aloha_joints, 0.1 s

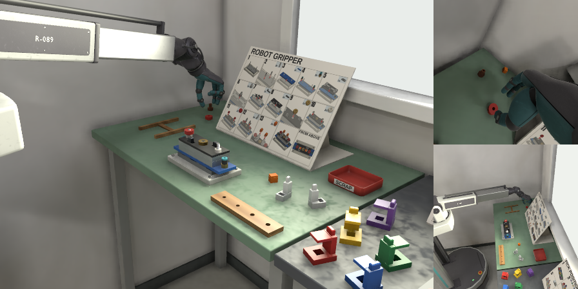R joints -4 79 297 -18 -45 30, 921 33 65, 0 0 -100, 96 -29 0, 41, tips 15 20 122, 24 75 123, 6 76 123, -8 32 78, -18 32 70. Torso joints 708. Base. Camera -317 -879 529, 75 54 -38, 58 -81 0
[-0.067, 1.374, 0.297, -0.308, -0.787, 0.516, 0.44, 0.015, 0.020, 0.122, 0.024, 0.075, 0.123, 0.006, 0.076, 0.123, -0.008, 0.032, 0.078, -0.018, 0.032, 0.070, 0.708, 0.000, 0.000, 0.000]

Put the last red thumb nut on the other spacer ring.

[-0.067, 1.360, 0.297, -0.311, -0.773, 0.523, 0.44, 0.015, 0.019, 0.122, 0.024, 0.075, 0.123, 0.006, 0.076, 0.123, -0.008, 0.031, 0.078, -0.018, 0.033, 0.070, 0.708, 0.000, 0.000, 0.000]
